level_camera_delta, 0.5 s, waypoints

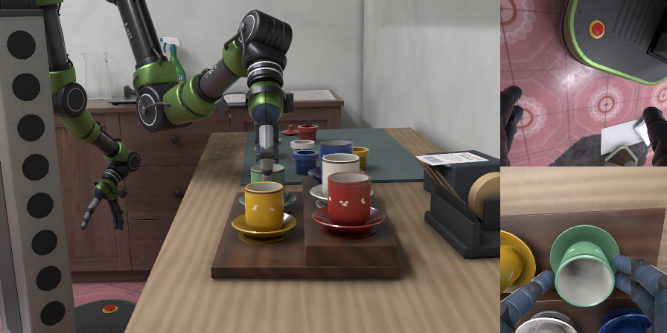R 22 244 978, 0 100 0, 3 0 100, 63, tips 0 -40 145, 12 39 147, -12 40 147. L -509 629 1858, -15 95 -26, -55 -30 -78, 126, tips 0 75 145, 12 -74 147, -12 -74 147. Base. Camera 1114, -1 23 97, 100 3 0

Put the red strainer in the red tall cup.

R500484503500500500511t500494500i500506500m500505500 L500500500500500500500 B500500500
